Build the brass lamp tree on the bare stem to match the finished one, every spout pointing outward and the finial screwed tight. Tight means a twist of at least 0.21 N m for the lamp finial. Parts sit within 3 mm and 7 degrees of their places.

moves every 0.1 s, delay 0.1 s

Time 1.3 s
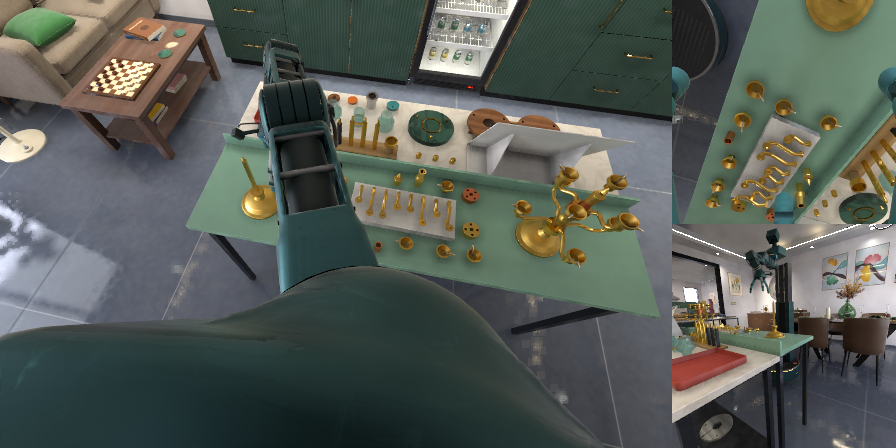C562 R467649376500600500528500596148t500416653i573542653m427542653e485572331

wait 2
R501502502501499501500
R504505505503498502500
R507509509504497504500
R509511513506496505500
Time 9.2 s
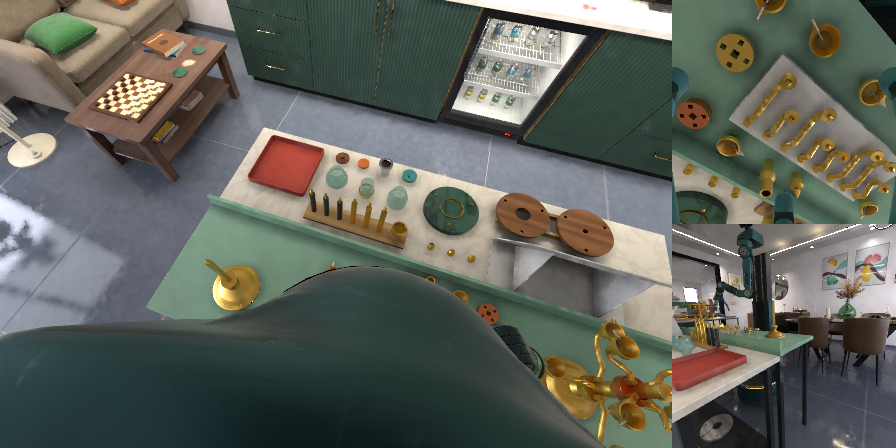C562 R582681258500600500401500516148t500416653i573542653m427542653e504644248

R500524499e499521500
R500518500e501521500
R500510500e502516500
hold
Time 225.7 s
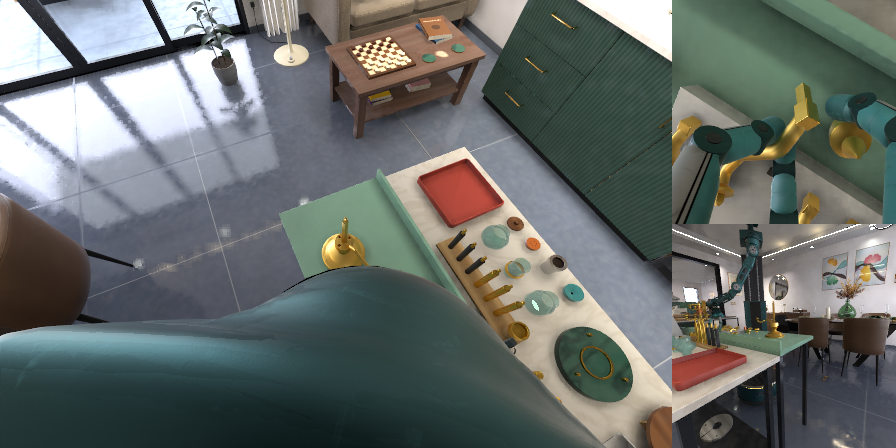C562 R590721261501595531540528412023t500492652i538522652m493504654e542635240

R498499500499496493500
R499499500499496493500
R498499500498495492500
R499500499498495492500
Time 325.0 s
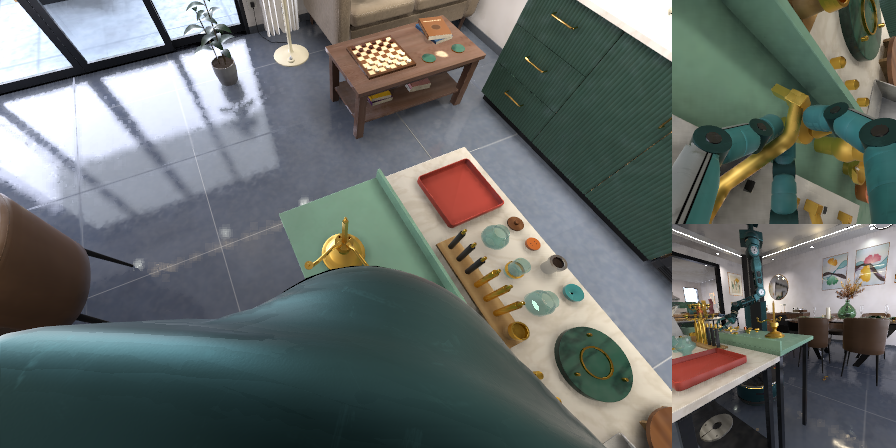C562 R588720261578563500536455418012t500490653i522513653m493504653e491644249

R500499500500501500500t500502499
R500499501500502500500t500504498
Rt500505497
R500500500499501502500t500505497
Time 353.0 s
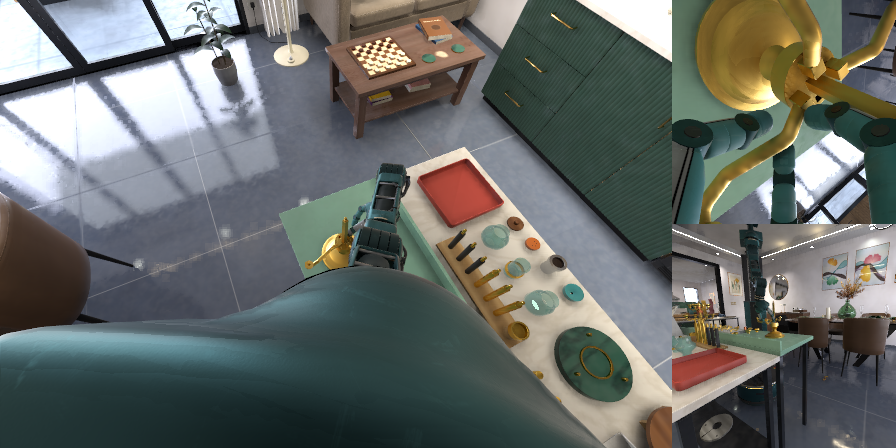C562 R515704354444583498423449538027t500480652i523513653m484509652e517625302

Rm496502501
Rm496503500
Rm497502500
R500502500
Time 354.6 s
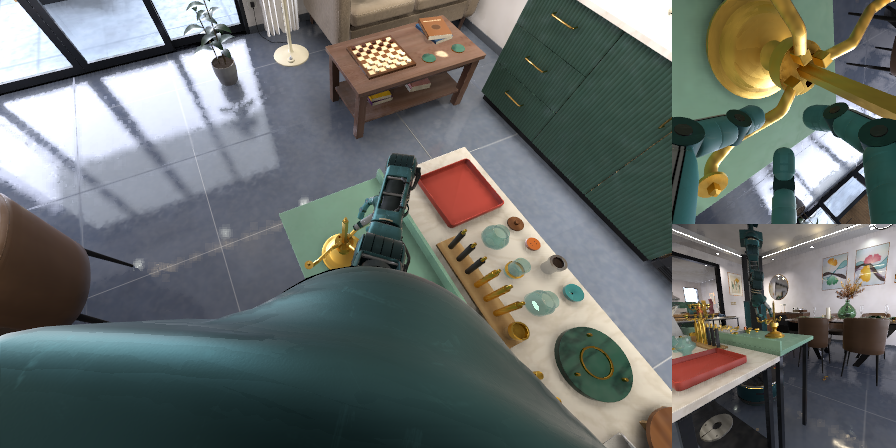C562 R520694354445583499423449538034t500474653i522513653m478512653e519626299

hold
hold
R503495501
R507490502
R509487504
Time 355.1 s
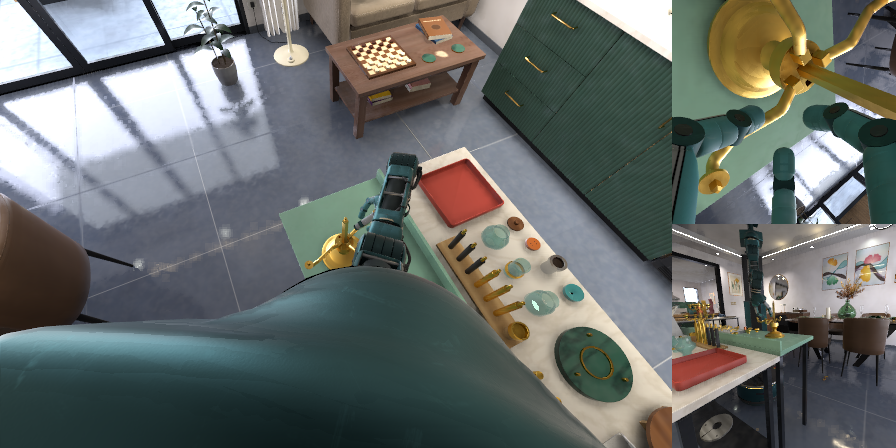C562 R521693354445583499423449538034t500474653i522513653m478512653e520626299

R510487504
R510487504500501500500
R509488504500503500500
R508488506500506500500
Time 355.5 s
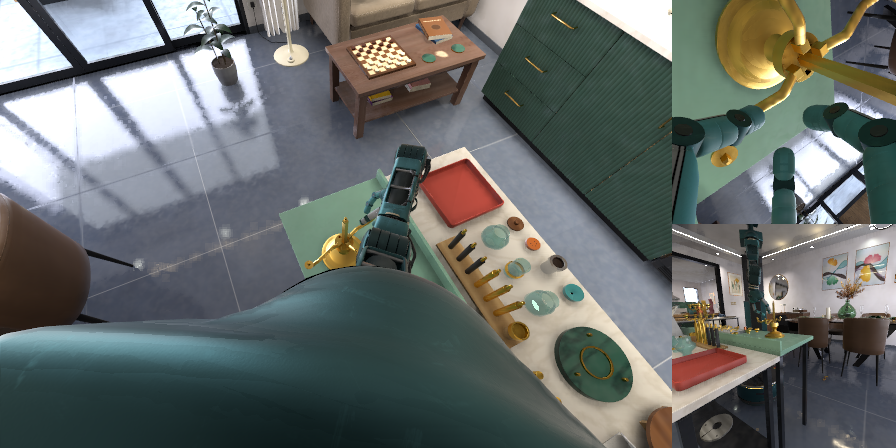C562 R525688355445583499423449539034t500474653i522513653m478512653e521625301

R507488509501509500500
R507486515502511499500
R506484521504513498500
R502481528505515497500
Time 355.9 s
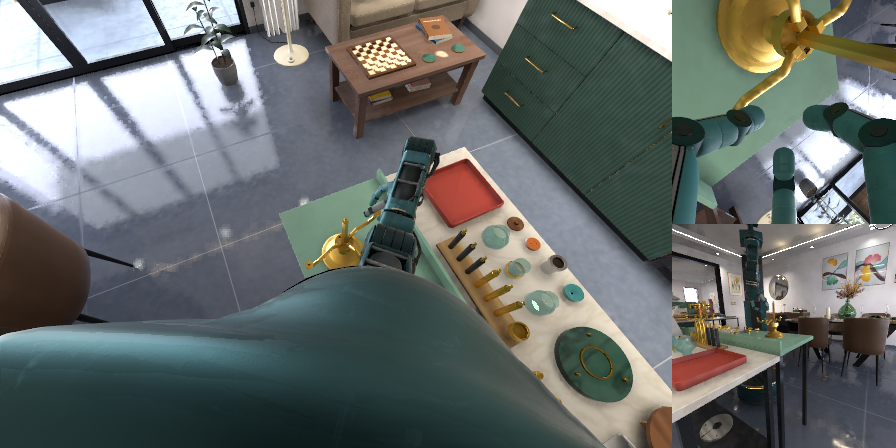C562 R528683360446584507428449547034t500474653i522513653m478512653e523623302

R497480533507517497500
R493479537508517497500t500501500
R491478538508517498500
R488476539508517498500
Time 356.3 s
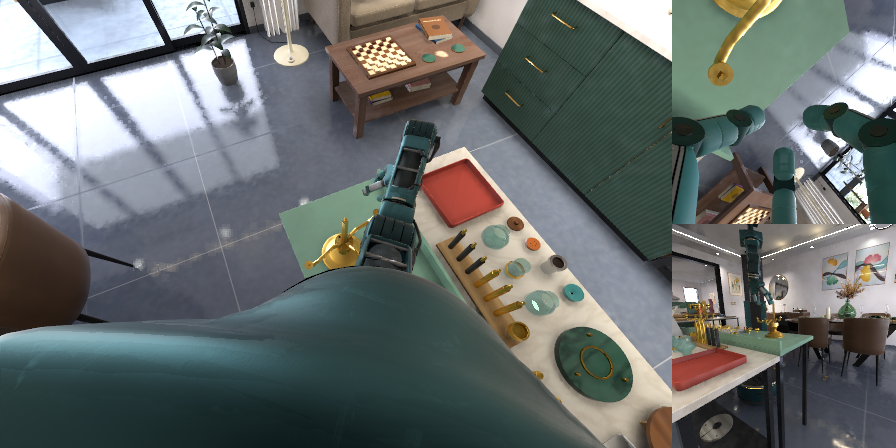C562 R527675373453584526437447557034t500474653i522513653m478512653e522620306

R485475538507517499500
R484473536507517499500
R483473533507517500500
R483474530507515501500
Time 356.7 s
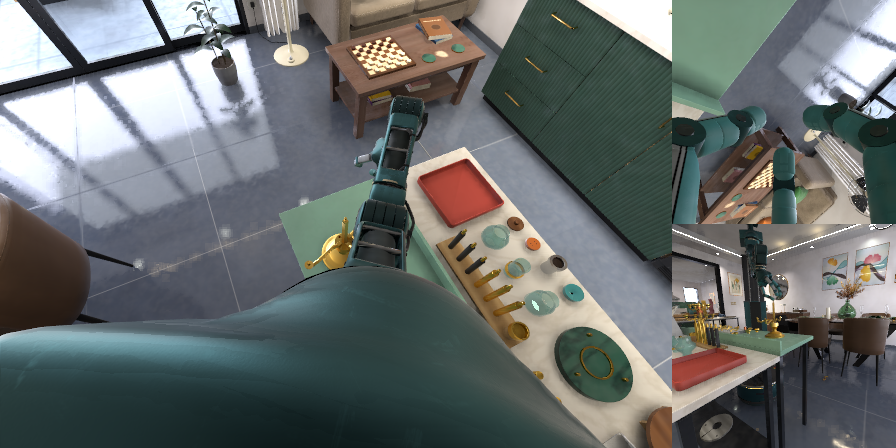C562 R522664389464582545451442565034t500475653i522513653m478512653e519615311

R485476526506513501500
R487481521505511501500
R489484517504510501500
R492488512503507501500
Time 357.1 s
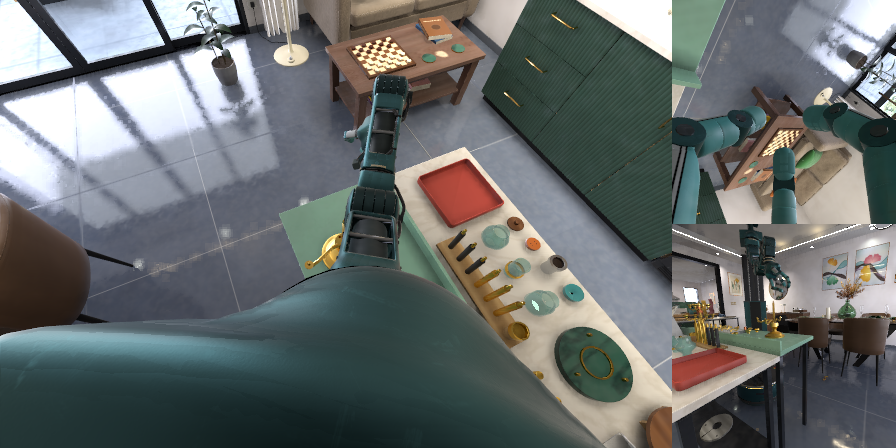C562 R516655401473577558465436569034t500475653i522513653m478512653e515611315

R494492508502505501500
R497496504
hold
hold
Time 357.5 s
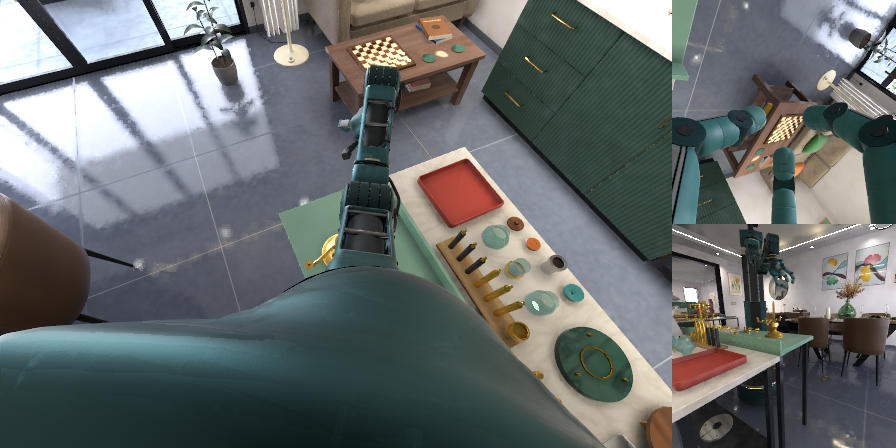C562 R514651405477575562471434569034t500475653i522513653m478512653e513610317

hold
B497500500
B489500500
B477500500
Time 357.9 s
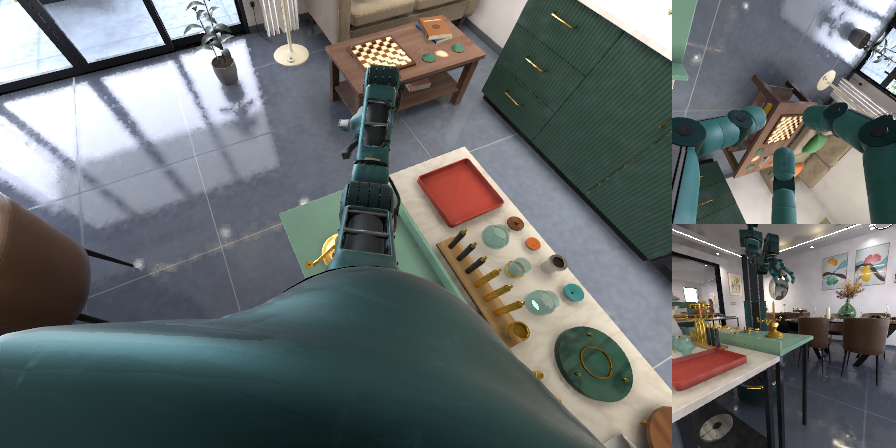C562 R513651404477575562471434569034t500475653i522513653m478512653e513610317

R499498496501500500500 B465500500
R499496494 B454500501
B444500501
B437500500
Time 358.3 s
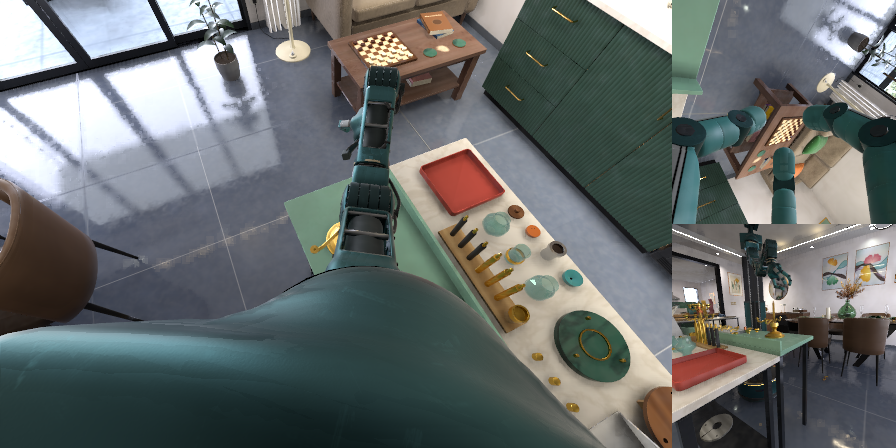C562 R513651404477575562471434569034t500475653i522513653m478512653e513610318

B433500500
B431500500
B432500500
B434500500
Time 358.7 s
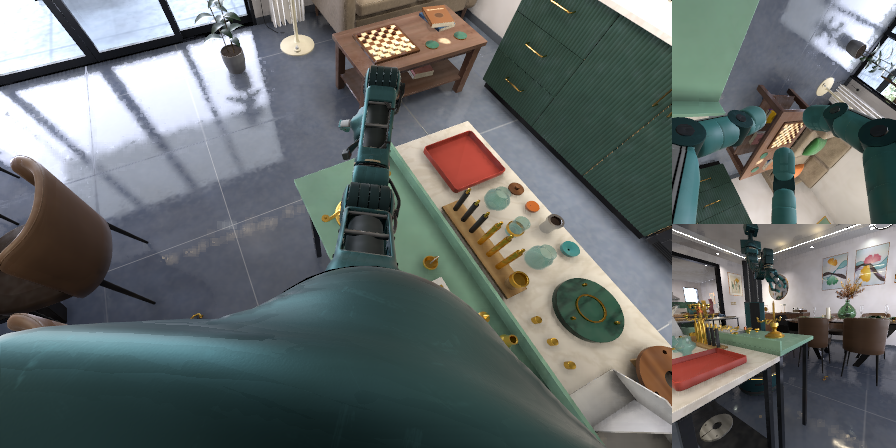C562 R514651404477574563471433569034t500475653i522513653m478512653e514610320

B439500500
R500500501 B447500500
B457500499
B468500500
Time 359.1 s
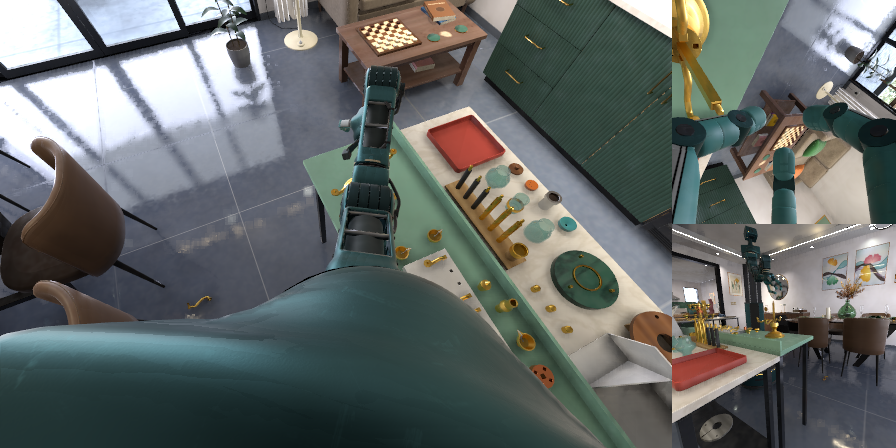C562 R514650405477574563471433569034t500475653i522513653m478512653e514610320

B479500500
B491500501
B499500506
B501500517
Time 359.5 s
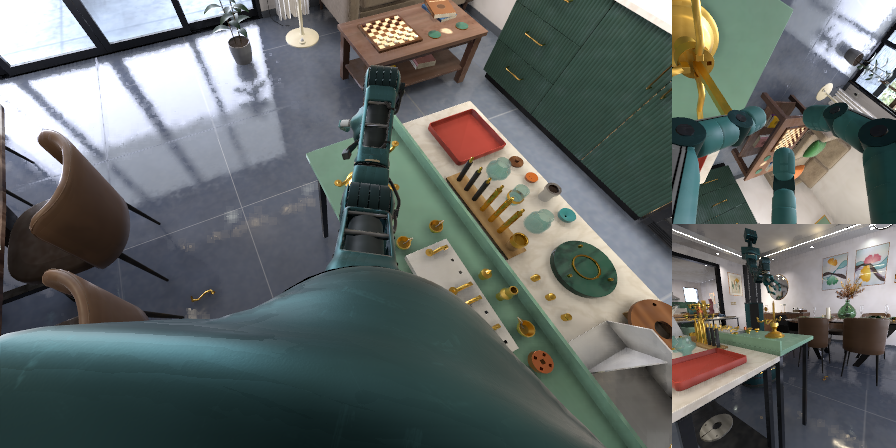C562 R514650405477574563471433569034t500475653i522513653m478512653e513610317

B500500531
R498500500 B500500543
B500500553
R497499499 B500500561
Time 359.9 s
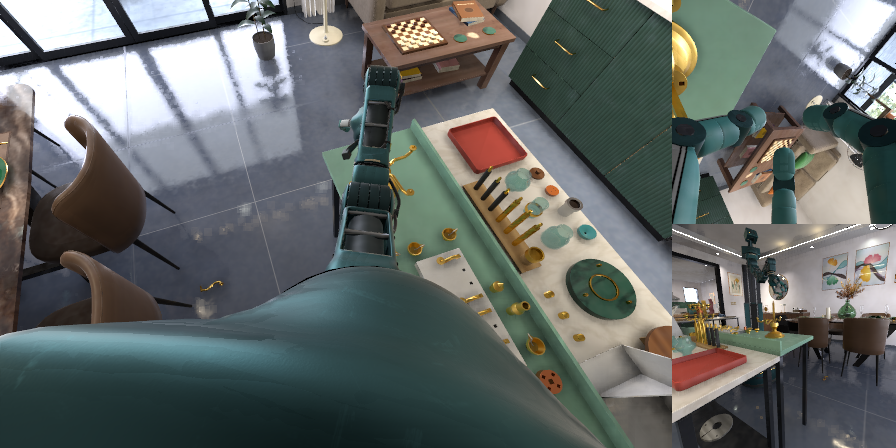C562 R513651404477574562471433569034t500475653i522513653m478512653e514610316

B500500569
B500500575
R500500500 B500500580
B500500582
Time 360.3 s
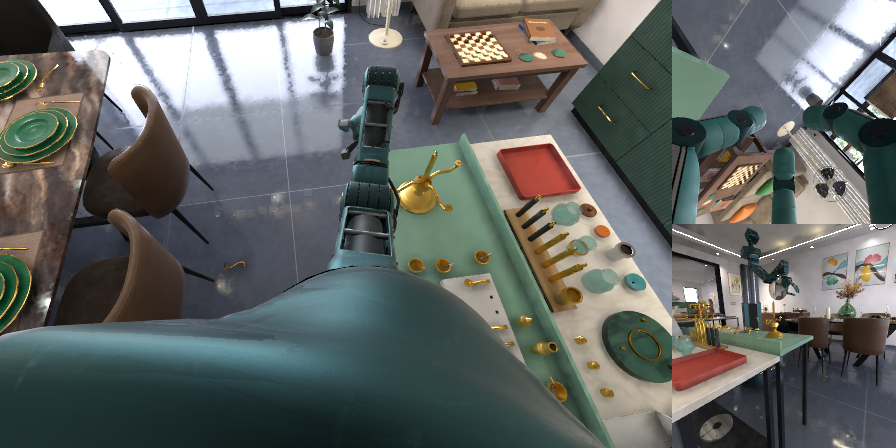C562 R513651404477575562471433569034t500475653i522513653m478512653e515610316

R498500499 B500500582
B500500581
B500500578
B500500572
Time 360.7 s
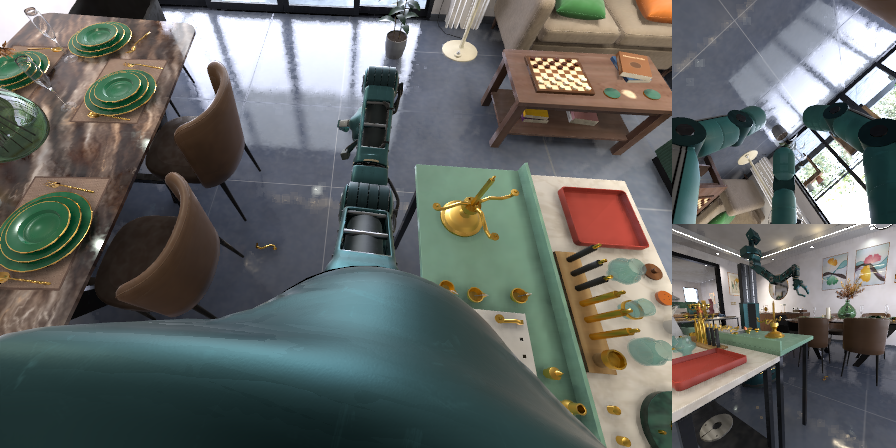C562 R513651405477575563471433569034t500475653i522513653m478512653e515610316

B500500564
R501499500 B500500555
B500500545
R502499499 B500500535
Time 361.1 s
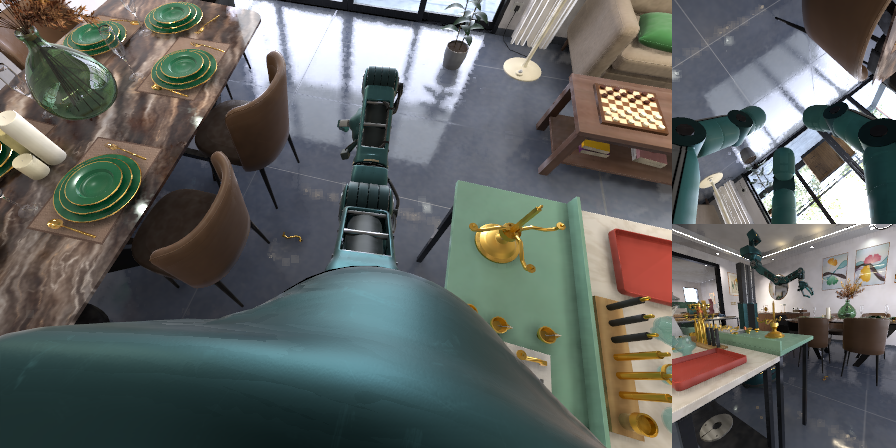C562 R513651405477575563471433569034t500475653i522513653m478512653e514610316

R502500499 B500500522
B500500510
R502500500
R502500500
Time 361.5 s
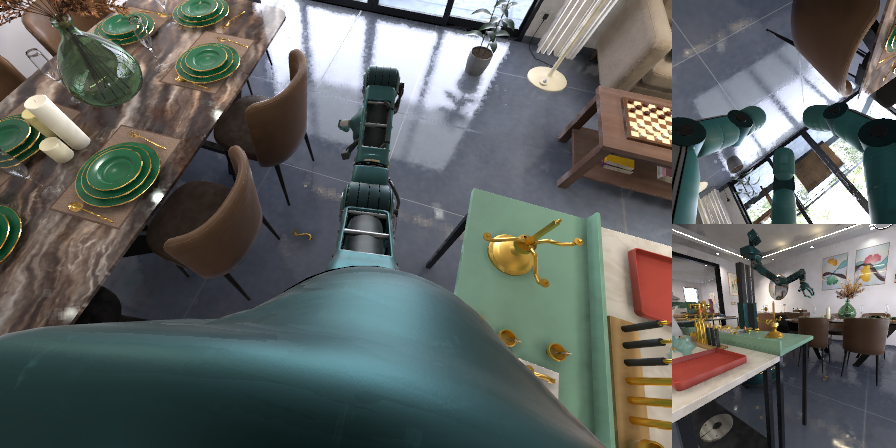C562 R513651404477575563471433569034t500475653i522513653m478512653e513610317

hold
hold
hold
hold
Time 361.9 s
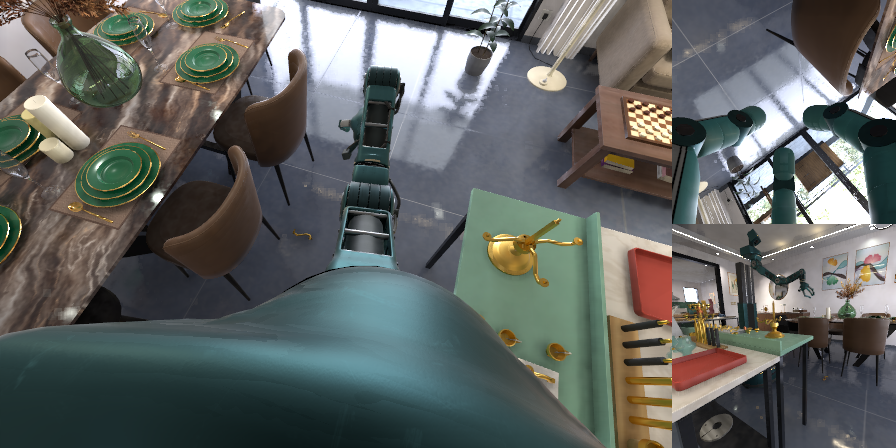C562 R514651404477574563471433569034t500475653i522513653m478512653e513610317

B503500500
B508500501
B515500502
B521500503
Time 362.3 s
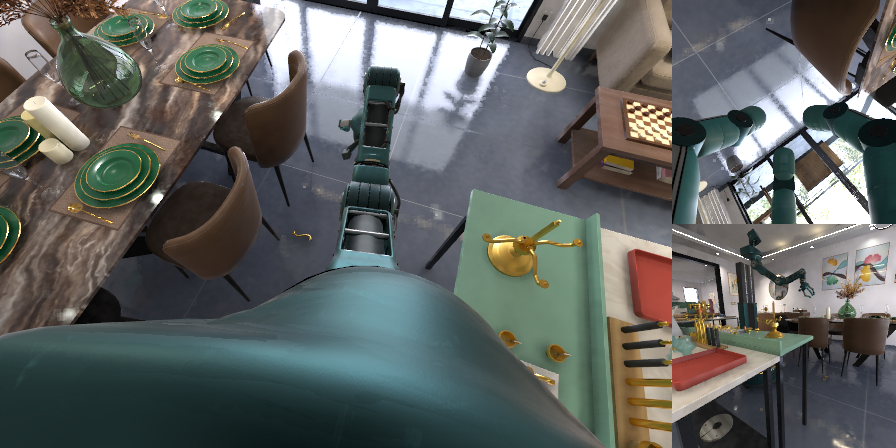C562 R514650405477574563471433569034t500475653i522513653m478512653e513610317

B528500503
B534500504
B540500504
B546500505
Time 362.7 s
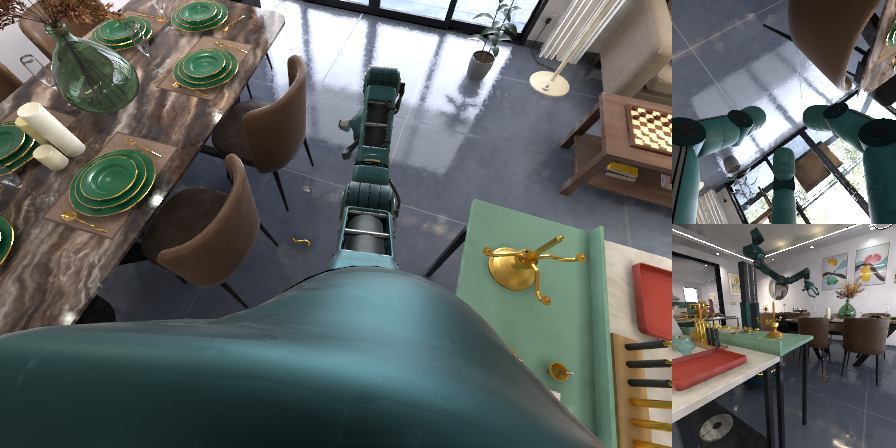C562 R514651405477574563471433569034t500475653i522513653m478512653e512610315

B551500506
B556500506
B560500507
B564501507
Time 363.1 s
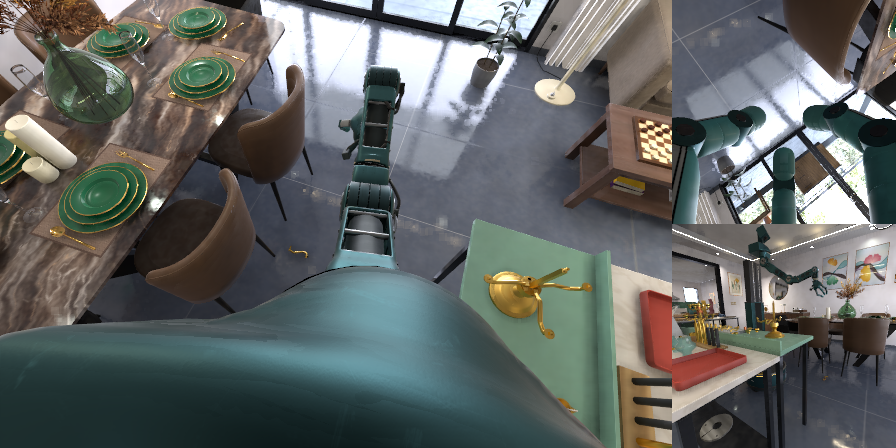C562 R514651405477574563471433569034t500475653i522513653m478512653e512610314

B568501508
B571500506
B574500506
B575501508
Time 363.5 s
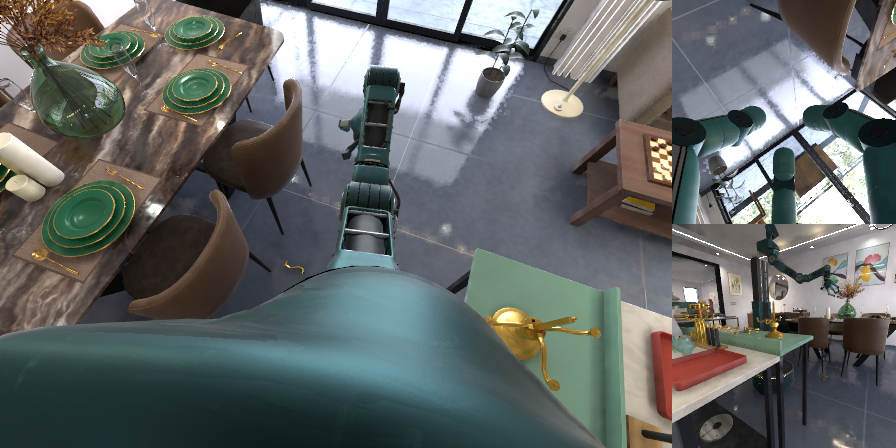C562 R514651405477574563471433569034t500475653i522513653m478512653e512610313

B576501509
B578501507
B578500507
B577501507
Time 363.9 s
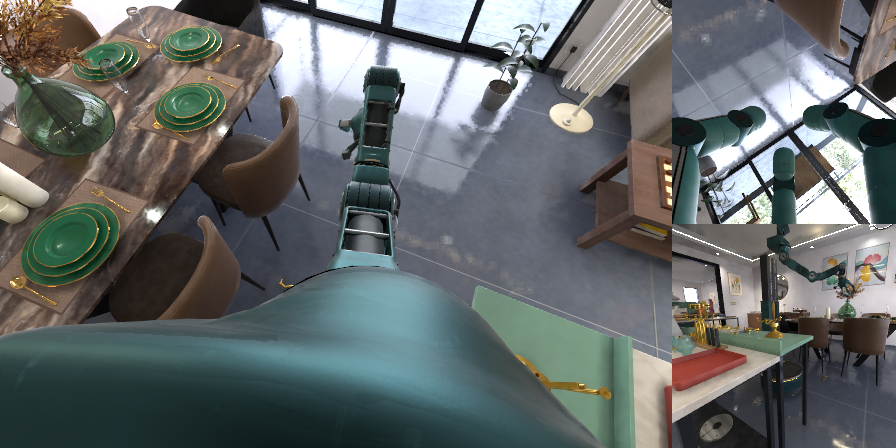C562 R514651405477574563471433569034t500475653i522513653m478512653e512610313

B576501508
B574501508
B573500506
B570500506
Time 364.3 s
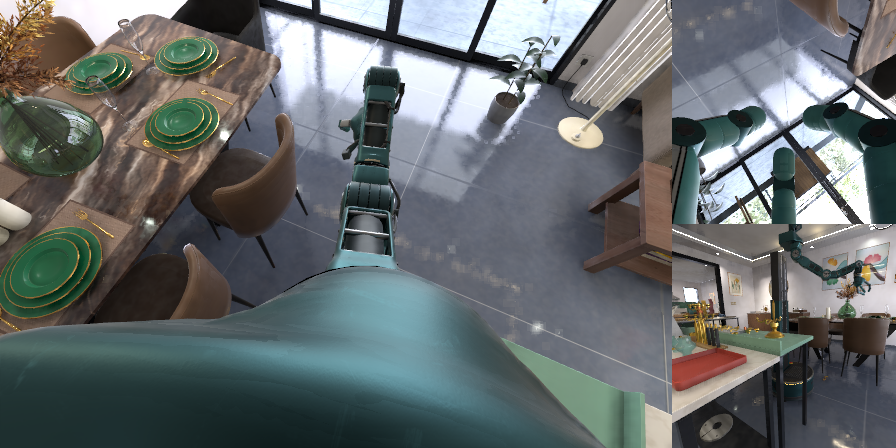C562 R514651404477575562471433569034t500475653i522513653m478512653e512610313

B567500507
B563501508
B559500507
B554500505
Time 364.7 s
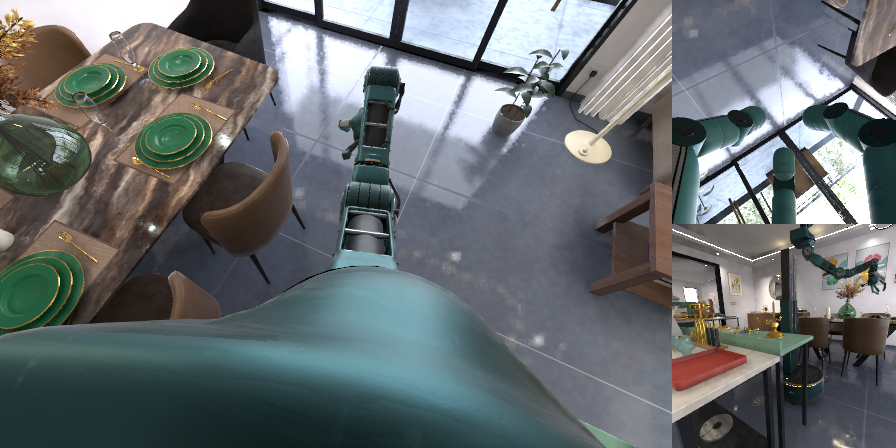C562 R513651404477575562471433569034t500475653i522513653m478512653e512610313

B549500504
B545500505
B539500504
B532500504
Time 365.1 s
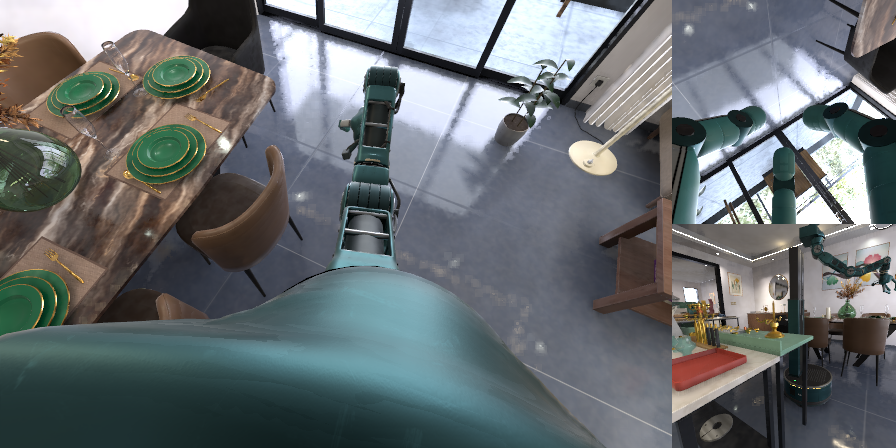C562 R514651404477575562471433569034t500475653i522513653m478512653e512610314

B526500504
B520500502
B513500501
B506500500
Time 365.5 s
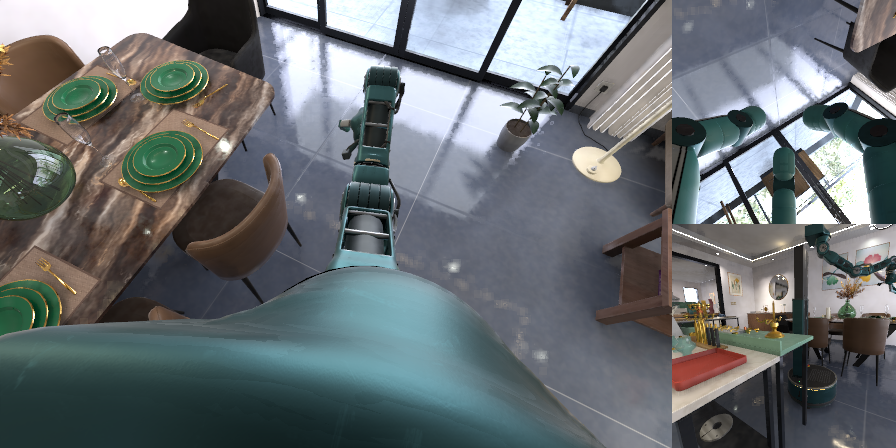C562 R514651404477575562471433569034t500475653i522513653m478512653e512610315

hold
hold
hold
hold
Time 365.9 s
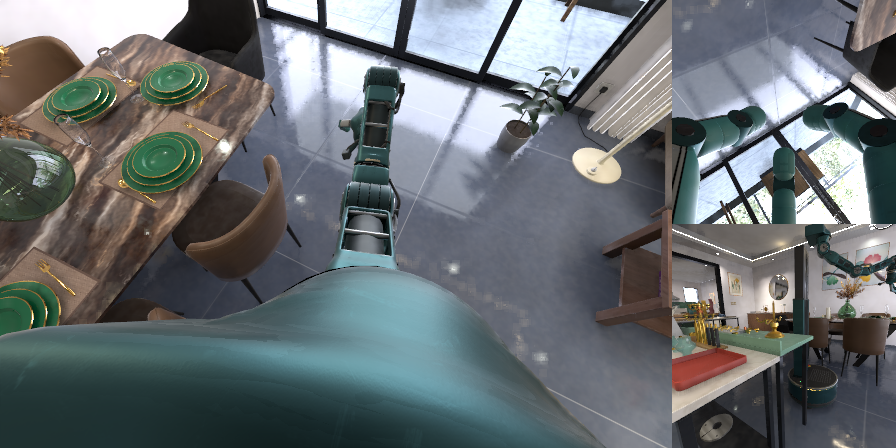C562 R514651405477574563471433569034t500475653i522513653m478512653e513610317

hold
hold
R500501500
R500503499e500504500
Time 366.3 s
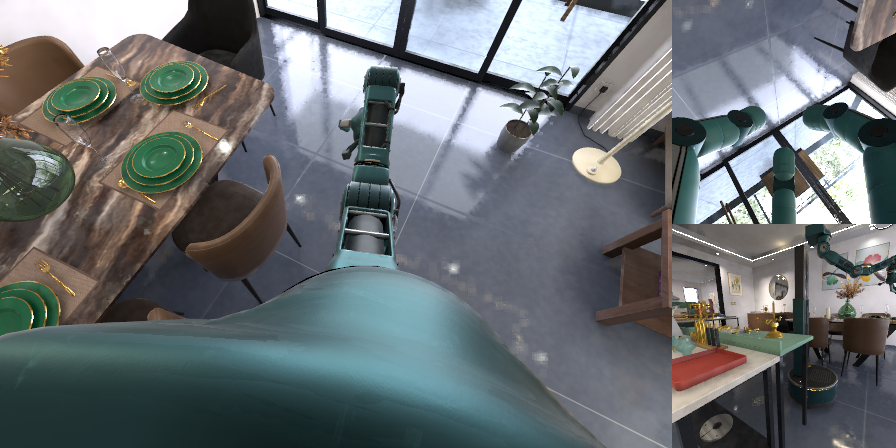C562 R514651404477575563471433569034t500475653i522513653m478512653e513610316

R500507499e500508500
R500511500e500511500
R500514501e500514500
R500517501e500517500
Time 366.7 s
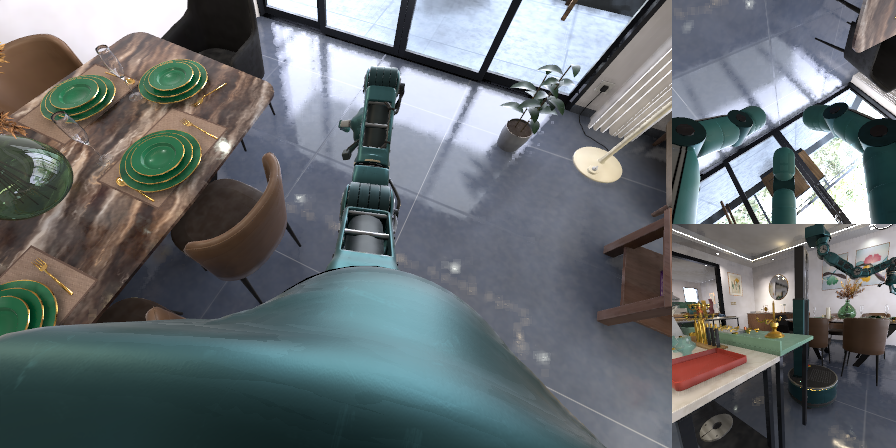C562 R514651404477574563471433569034t500475653i522513653m478512653e513609317

R500520500e500520500
R500522500e500522500
R500526499e500524499
R500527500e500524499
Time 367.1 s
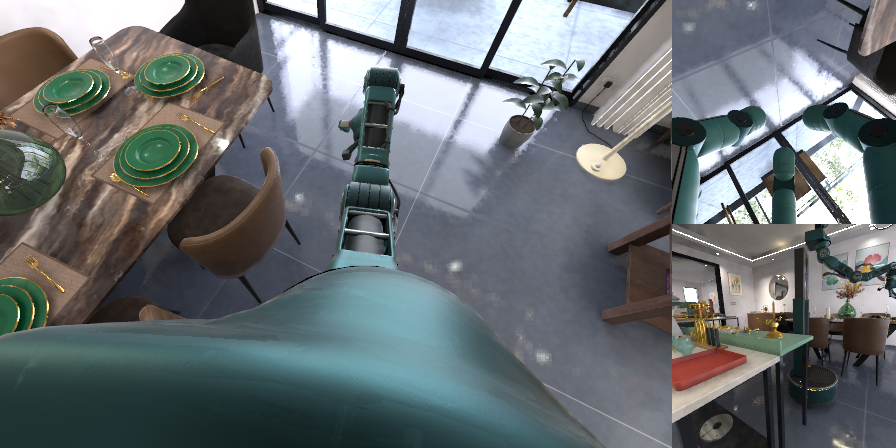C562 R514651405477574563471433569034t500475653i522513653m478512653e513609317

R500526500e500523499
R500522500e500522500
R500521500e500521500
R500521500e500521500
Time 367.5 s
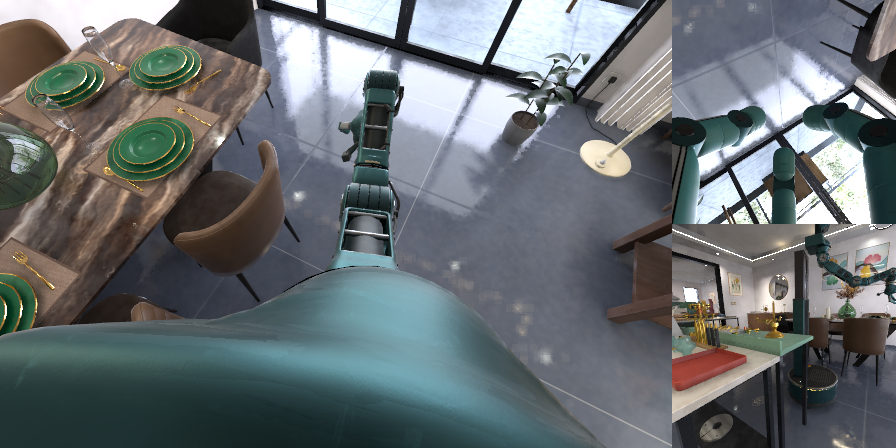C562 R514653404477575563471433569034t500475653i522513653m478512653e513609316

R500520500e500521500
R500520500e500521500
R500520500e500521500
R500520500e500521500
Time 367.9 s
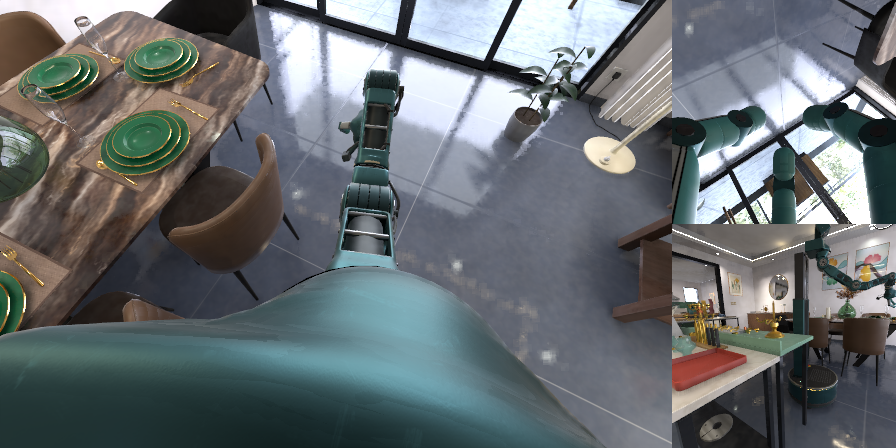C562 R514653404477574563471433569034t500475653i522513653m478512653e513609316

R500521500e500521500
R500522500e500521500
R500521500e500521500
R500520500e500521500
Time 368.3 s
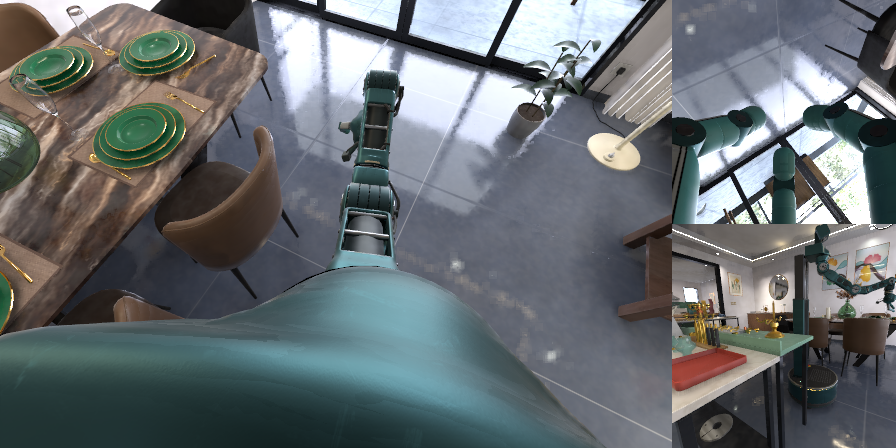C562 R514653404477574563471433569034t500475653i522513653m478512653e513609316

R500520500e500521500
R500521500e500521500
R500521500e500521500
R500521500e500521500
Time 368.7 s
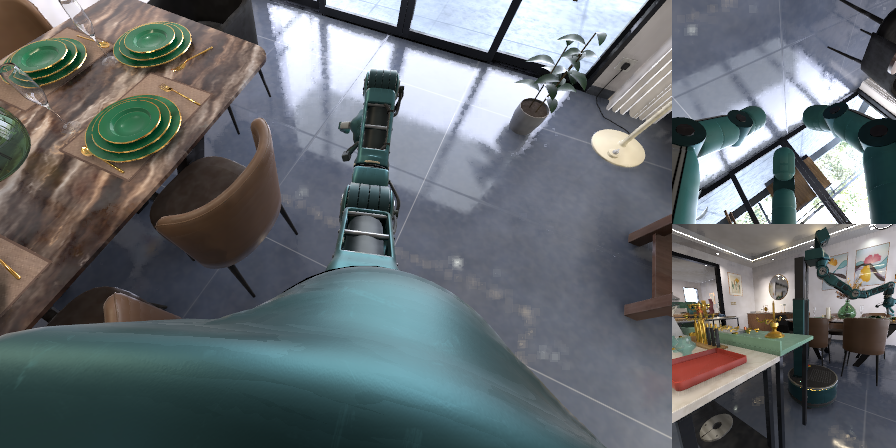C562 R514653404477574563471433569034t500475653i522513653m478512653e513609316

R500520500e500521500
R500522500e500522500
R500522500e500522500
R500522500e500522500
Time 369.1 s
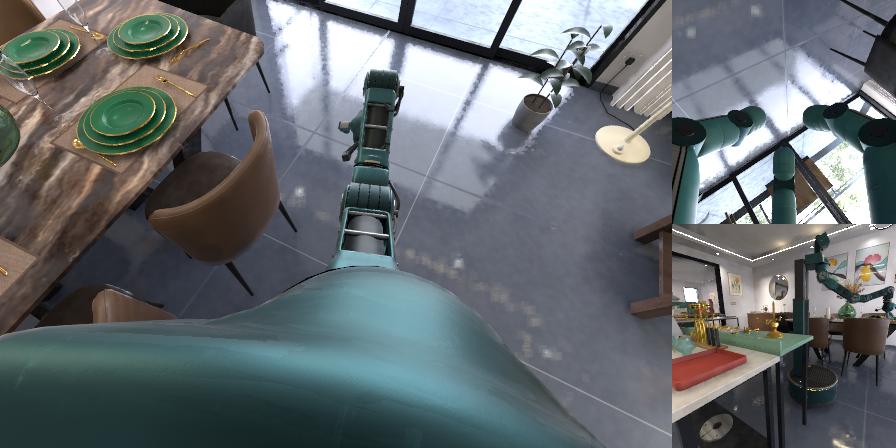C562 R514653404477574563471433569034t500475653i522513653m478512653e513609316

R500522500e500522500
R500521500e500522500
R500522500e500522500
R500522500e500522500
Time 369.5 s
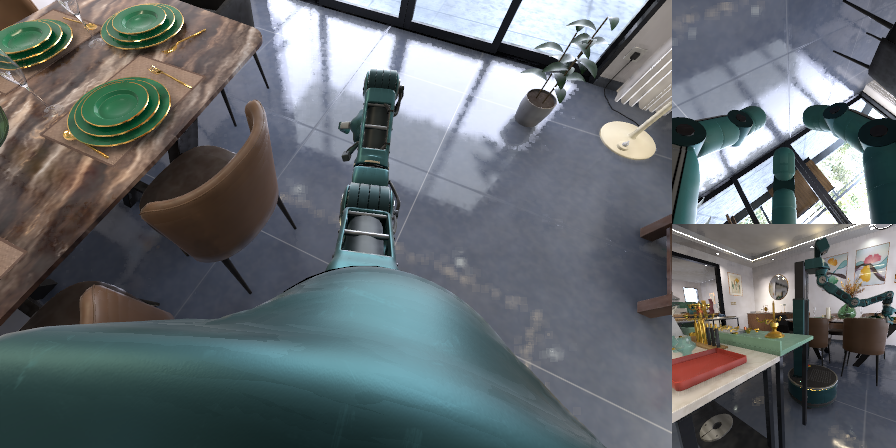C562 R514652404477574563471433569034t500475653i522513653m478512653e513609316

R500523500e500522500
R500522500e500522500
R500521500e500522500
R500521500e500522500
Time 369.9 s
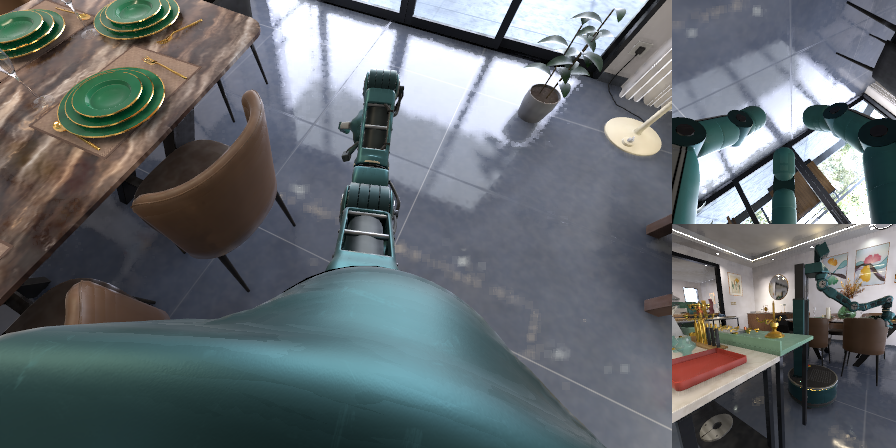C562 R514653405477574563471433569034t500475653i522513653m478512653e513609316

R500521500e500522500
R500522500e500522500
R500522500e500522500
R500522500e500522500
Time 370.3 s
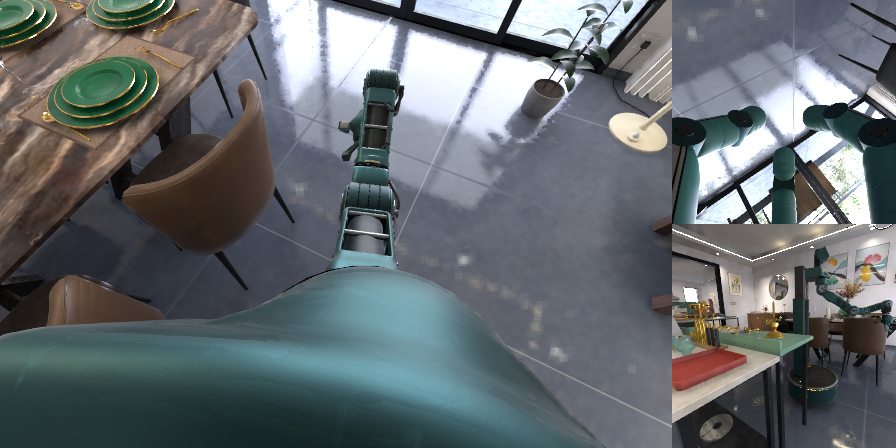C562 R514652405477574563471433569034t500475653i522513653m478512653e513609316

R500522500e500522500
R500522500e500522500
R500521500e500522500
R500517500e500521500
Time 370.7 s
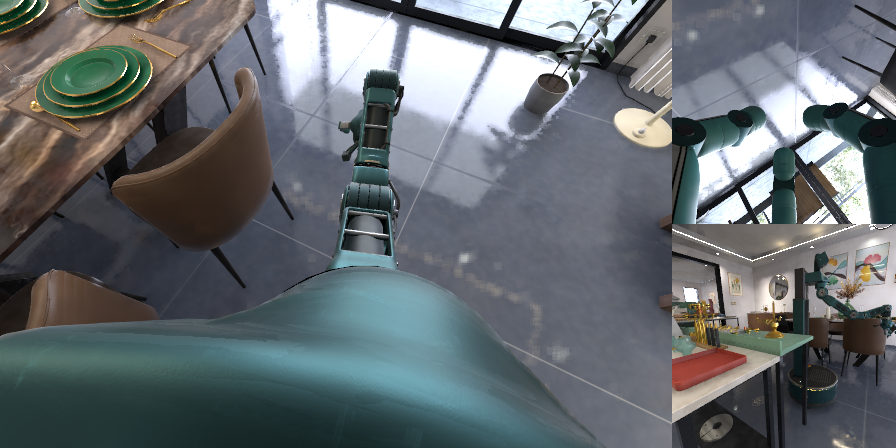C562 R514652405477574563471433569034t500475653i522513653m478512653e513609316

R500514500e500519501
R500510500e500513501
R500507499e500508500
R500503500
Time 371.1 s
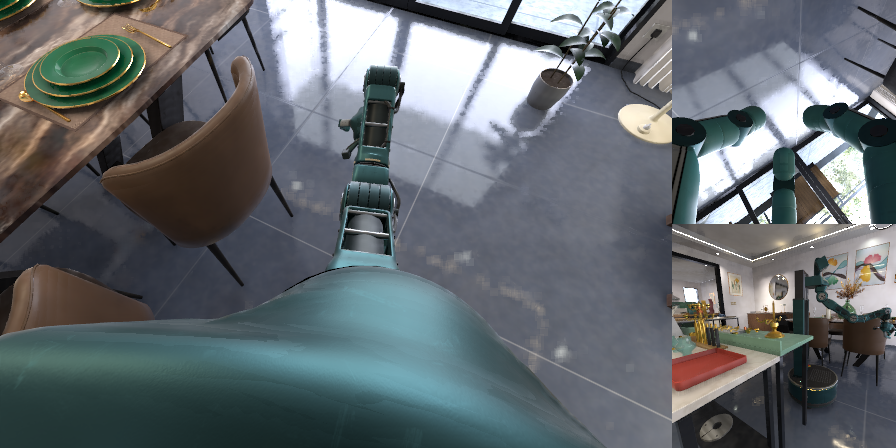C562 R513650404477574563471433569034t500475653i522513653m478512653e513610317

hold
R500501500
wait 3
R500502500
R500504500e500504500
